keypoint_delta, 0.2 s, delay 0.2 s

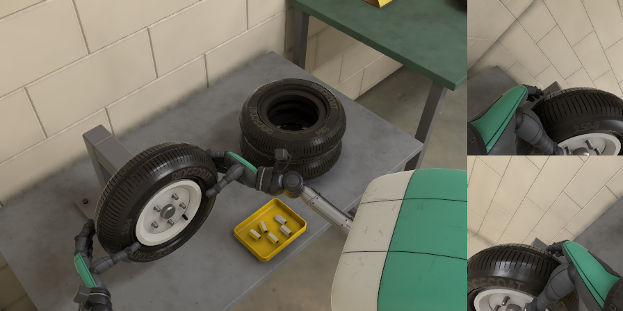R -113 932 793, -93 -1 -35, -35 0 93, 96, tips 15 -17 121, 21 108 123, 4 111 123, -13 111 120, -28 108 100. L -303 939 627, 48 1 88, 88 -1 -48, 96, tips 15 17 121, 21 -110 122, 4 -110 124, -13 -109 120, -28 -108 100. Base. Camera 1208, -3 74 67, 100 4 0

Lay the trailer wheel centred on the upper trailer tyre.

R500501499498499505501500497t500509504i500492502m500492502r500491502l501495503 L500500501497501502504501497t500491504i500509503m500509502r500509501l500506504 B500500500
